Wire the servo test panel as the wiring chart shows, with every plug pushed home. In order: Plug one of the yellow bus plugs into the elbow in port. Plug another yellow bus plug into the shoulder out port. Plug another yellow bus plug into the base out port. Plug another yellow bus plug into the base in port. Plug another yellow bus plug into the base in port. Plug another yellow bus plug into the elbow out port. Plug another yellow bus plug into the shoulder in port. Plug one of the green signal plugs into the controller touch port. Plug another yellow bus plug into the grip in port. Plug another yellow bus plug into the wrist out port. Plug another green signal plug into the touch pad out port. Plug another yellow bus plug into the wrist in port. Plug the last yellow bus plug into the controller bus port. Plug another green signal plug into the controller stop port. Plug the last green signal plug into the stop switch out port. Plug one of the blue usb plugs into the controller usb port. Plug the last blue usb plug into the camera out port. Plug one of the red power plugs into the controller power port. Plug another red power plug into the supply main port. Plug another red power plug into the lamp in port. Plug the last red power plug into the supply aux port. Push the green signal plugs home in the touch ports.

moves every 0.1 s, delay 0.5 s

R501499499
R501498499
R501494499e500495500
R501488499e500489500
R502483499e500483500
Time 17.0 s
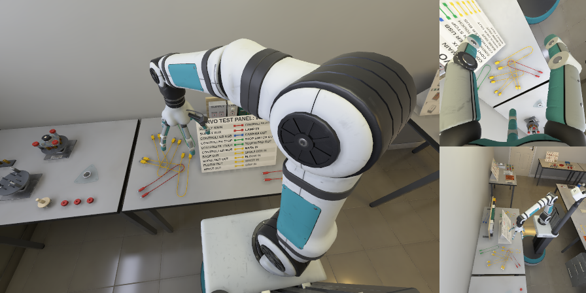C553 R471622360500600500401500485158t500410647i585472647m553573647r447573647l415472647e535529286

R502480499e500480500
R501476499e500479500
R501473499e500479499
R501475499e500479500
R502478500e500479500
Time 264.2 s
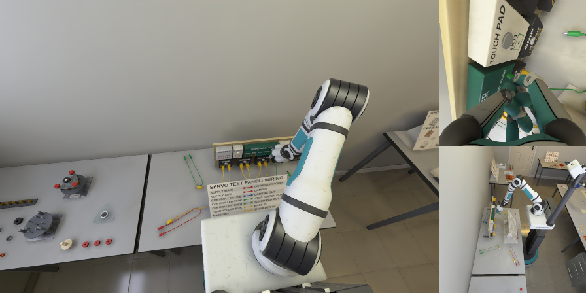C553 R589718402495586550450542424016t500532587i504496641m497490625r496503642l518506602e578568339

Ri508500506r498506504
Ri516498506r493513505
Ri515498505
Rr494509503
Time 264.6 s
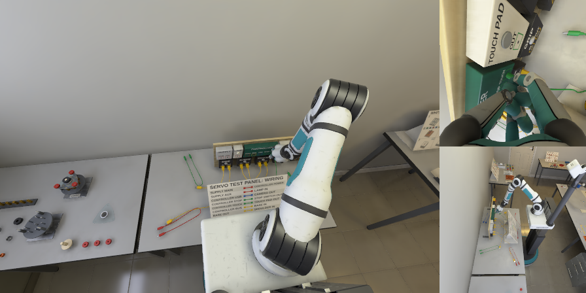C553 R589719402495586550450541424016t500532586i504496641m497490625r496503642l518506602e578569339

hold
hold
hold
hold
hold
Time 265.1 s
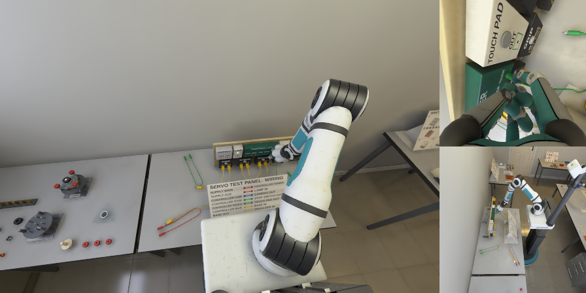C553 R589719402495586550450541424023t500532587i515495646m497490625r491512646l518506602e578569339

R500490497
R501481493500501500500
R508478484499504499500
R516482475496509498500
R525498470492514498500
R530515469490518499500
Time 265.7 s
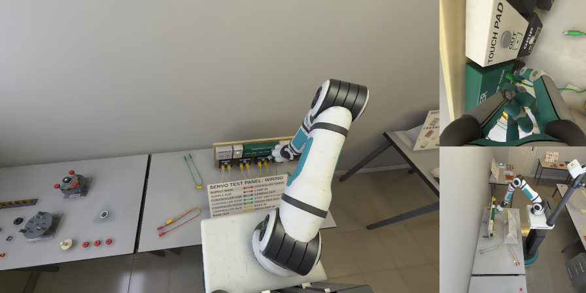C553 R589719402495586550450541424026t500533587i519493646m497490625r488516647l518506602e578569339

R535524472491521501500
R537526475493523502500
R533527473495524503500
R527529471497524504500
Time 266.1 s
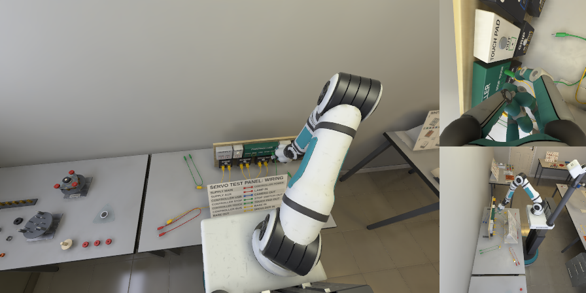C553 R593711396500588548445540427026t500532586i519493646m497490625r488516647l518506602e577560333

R522529471500525503500
R518528473502525501500
R517528478503526499500
R517528482503526497500
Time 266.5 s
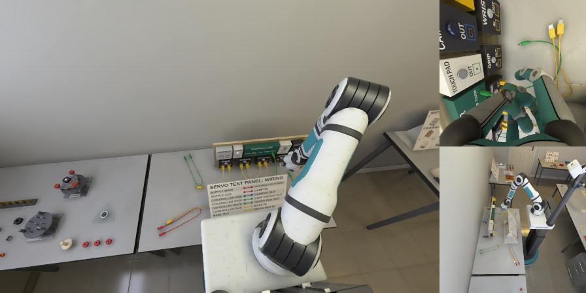C553 R608720383511593535425531442026t500533586i519493646m497490625r488516647l518506602e584565333

R514527488503524495500
R510524494502521494500
R505520498501517494500
R503516500501512495500
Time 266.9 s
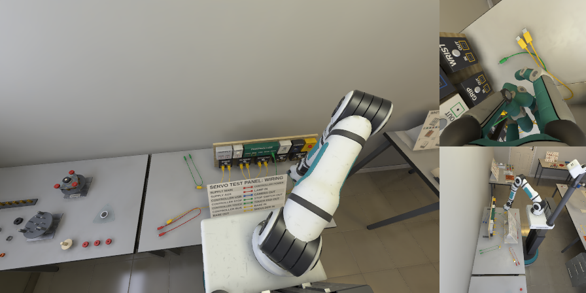C553 R618733371518594529407526474026t500532587i519493646m497490625r488516647l518506602e593575334

R501509500500506498500
R500503499500502499500
hold
hold
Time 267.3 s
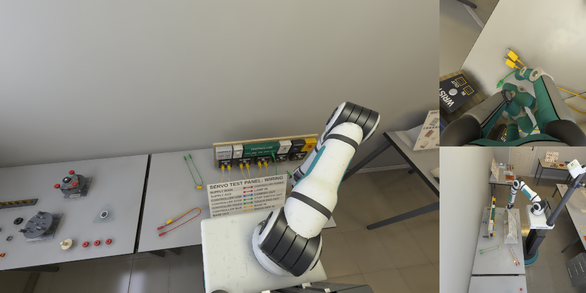C553 R625745366532592523405531509026t500532586i519493646m497490625r488516647l518506602e595587339

hold
hold
hold
R503503498499504503500
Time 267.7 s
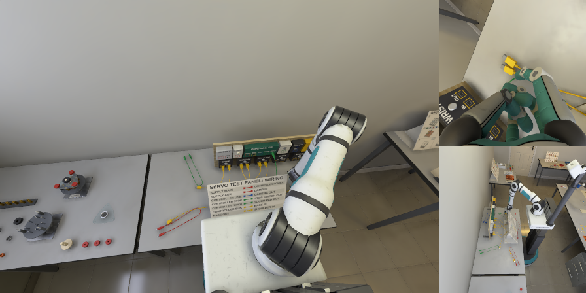C553 R626750366539590520408535520026t500533587i519493646m497490625r488516647l518506602e594593342

R508509496498509505500
R511517493498511506500
R512523492498511506500
R508521494499507504500
R503516497499503502500
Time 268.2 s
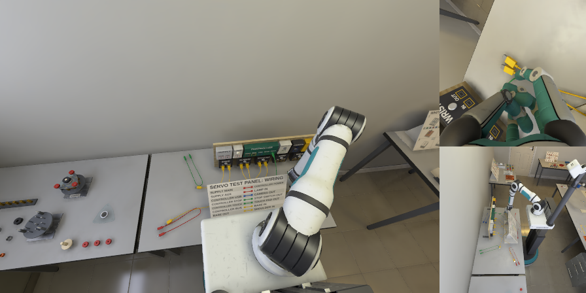C553 R626750366539590519409535520026t500532586i519493646m497490625r488516647l518506602e594593342

R501508497
R501502495
R502499492
R503498491
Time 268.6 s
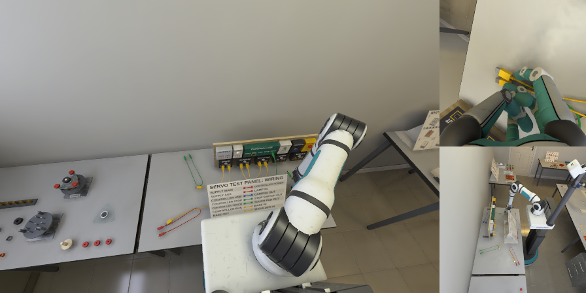C553 R631759363533594511410528534026t500532587i519493646m497490625r488516647l518506602e598599341

R504498490
R504499490
R503499490
R503499491
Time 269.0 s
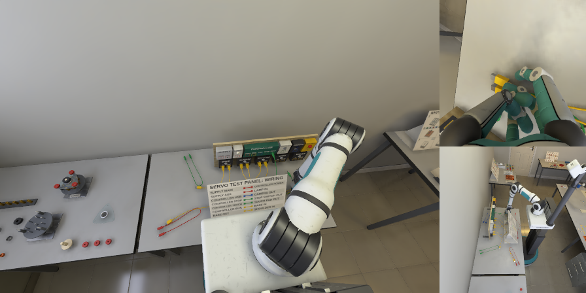C553 R632762362532594510410527534026t500532586i519493646m497490625r488516647l518506602e600603340

R502499493
hold
R499497499
R498494501501499499500
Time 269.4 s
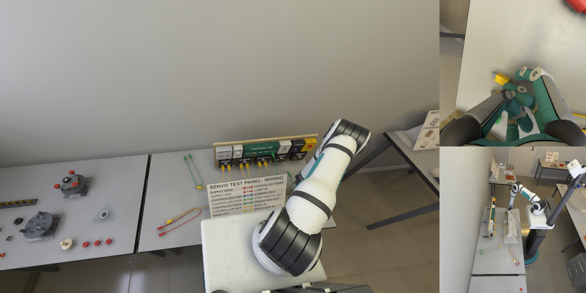C553 R633762358532594510410527534026t500533587i519493646m497490625r488516647l518506602e602603339

R496491507501496498500
R493489513501494497500
R490488519502492496500
R488490522502490495500
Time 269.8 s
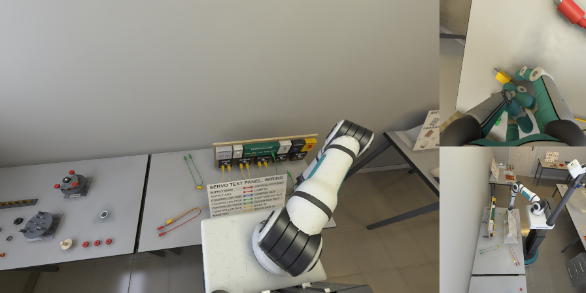C553 R634762356532594510410527535026t500532586i519493646m497490625r488516647l518506602e603602337

R490492521502491495500
R492494517502493496500
R495496509
hold
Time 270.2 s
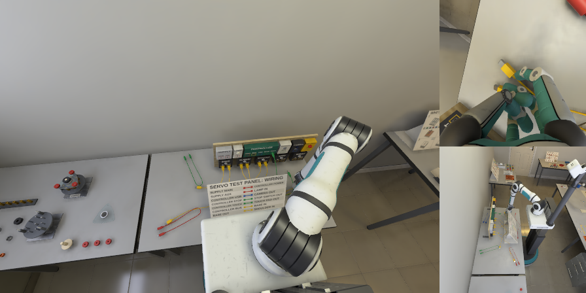C553 R632758361535593513409530529026t500533587i519493646m497490625r488516647l518506602e601600339

hold
hold
hold
R506505503501500499500
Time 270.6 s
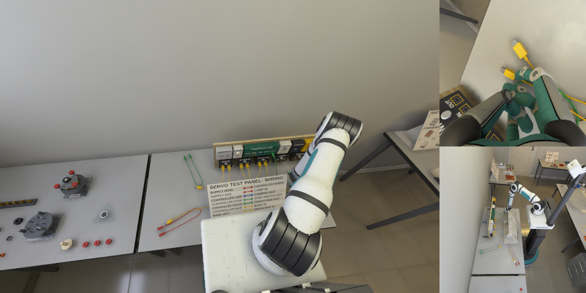C553 R628755369538590520408535519026t500532586i519493646m497490625r488516647l518506602e596598342

R511512506501501498500
R508516504
R503515502500501499500
R500509500
R499502499
Rr500502500
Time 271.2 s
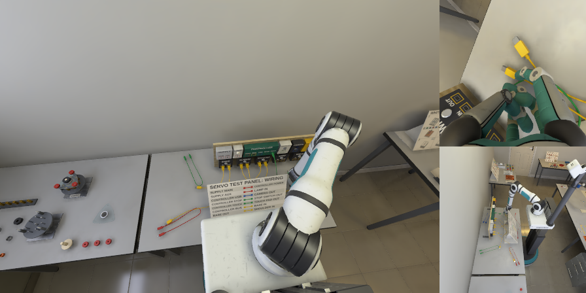C553 R629756370539590521408535519026t500533587i519493646m496490625r488516647l518506602e596599343

hold
hold
Ri486505496r509488495
Ri483506492r511484490
